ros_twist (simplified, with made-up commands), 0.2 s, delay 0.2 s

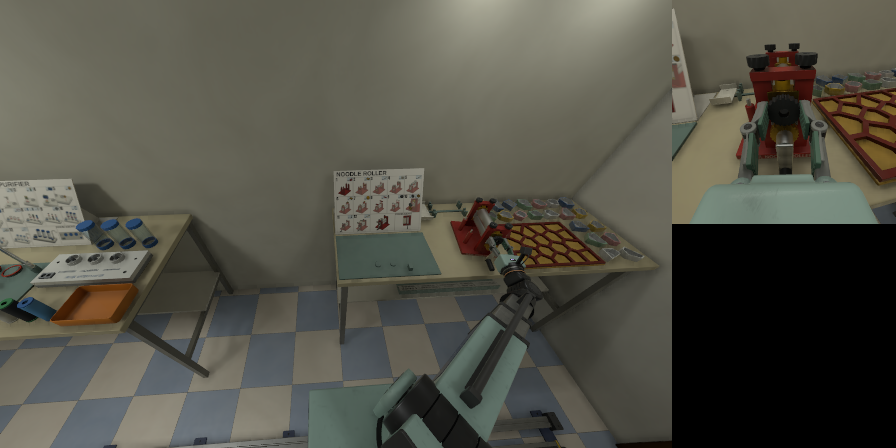R 596 -525 111, 98 -20 0, -20 -98 0, 39. Base. Camera 37 165 791, 72 -5 -69, -6 -100 0

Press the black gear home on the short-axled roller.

twist: {linear: {x: 0.022, y: -0.006, z: 0.003}, angular: {x: 0.00, y: 0.00, z: 0.00}}
gripper: {position: 0.028}
cmd_vel: {linear: {x: 0.000, y: 0.000}, angular: {z: 0.00}}
